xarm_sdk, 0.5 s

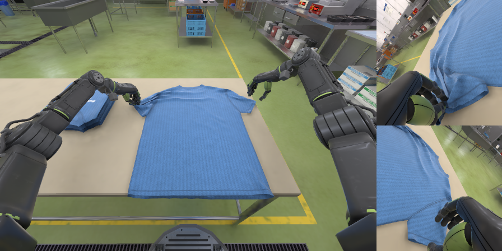R 675 -327 895, 0 -1 -100, 71 71 0, 39, tips 15 20 124, 21 74 125, 4 74 125, -13 75 122, -28 76 110. L 694 276 837, 17 -1 -99, -68 72 -13, 0, tips 17 -47 121, 25 -58 126, 3 -54 124, -12 -51 122, -28 -53 109. Base. Head 0 47. Camera 104 0 1302, 68 0 -73, 0 -100 0
right.set_servo_cartesian([675.4, -327.1, 894.9, -179.9, 0.4, 134.9])
right.set_gripper_position(345)
right.move_thumb(14.6, 19.9, 124.1)
right.move_index(21.5, 73.8, 125.5)
right.move_middle(3.9, 73.8, 125.5)
right.move_ring(-12.7, 74.5, 121.9)
right.move_little(-27.9, 76.2, 109.5)
left.set_servo_cartesian([693.9, 276.1, 836.6, -172.6, 6.5, -135.6])
left.set_gripper_position(0)
left.move_thumb(17.4, -47.2, 121.2)
left.move_index(24.8, -58.3, 126.3)
left.move_middle(3.3, -53.9, 124.2)
left.move_ring(-12.3, -50.8, 122.0)
left.move_little(-27.8, -52.8, 109.5)
base.move(0.0, 0.0, 0.0)
head.move(-0.1, 47.0)

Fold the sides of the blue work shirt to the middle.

right.set_servo_cartesian([675.7, -327.0, 894.7, -179.9, 0.4, 134.9])
right.set_gripper_position(346)
right.move_thumb(14.8, 20.4, 124.1)
right.move_middle(3.9, 73.9, 125.5)
right.move_ring(-12.7, 74.6, 121.8)
right.move_little(-27.9, 76.4, 109.5)
left.set_servo_cartesian([699.7, 251.3, 883.5, -172.1, 13.5, -144.2])
left.move_thumb(19.0, -69.2, 109.4)
left.move_index(20.1, -37.6, 117.4)
left.move_middle(4.2, -47.3, 121.2)
left.move_ring(-12.3, -49.8, 122.0)
left.move_little(-27.8, -52.3, 109.5)
head.move(-0.1, 46.9)
